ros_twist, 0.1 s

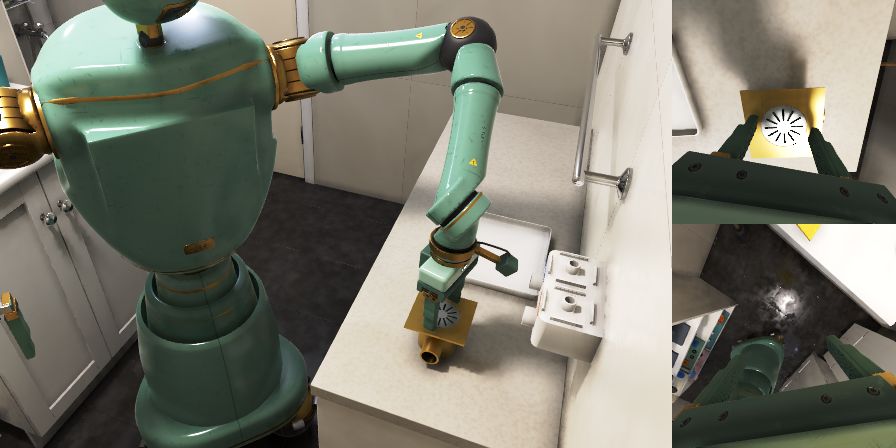R 445 -330 230, 0 0 -100, 0 -100 0, 110. L 517 315 85, 0 0 -100, 43 -91 0, 68. Camera 1015 -121 781, -70 34 -63, 44 90 -1

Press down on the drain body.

right_twist: {linear: {x: 0.000, y: 0.000, z: 0.000}, angular: {x: 0.00, y: 0.00, z: 0.00}}
right_gripper: {position: 0.110}
left_twist: {linear: {x: -0.003, y: -0.001, z: 0.025}, angular: {x: 0.00, y: 0.00, z: 0.00}}
left_gripper: {position: 0.068}
